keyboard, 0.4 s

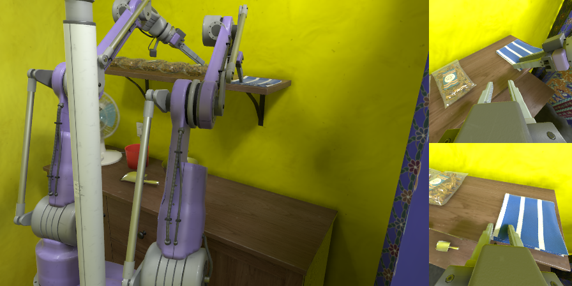R 80 179 1208, 21 66 72, 94 7 -34, 33. L -55 123 1232, 73 62 30, 39 0 -92, 34. Camera 1508, 1 34 94, 100 -2 0

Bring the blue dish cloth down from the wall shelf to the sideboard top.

R> d4 s1 i1 j2 x9
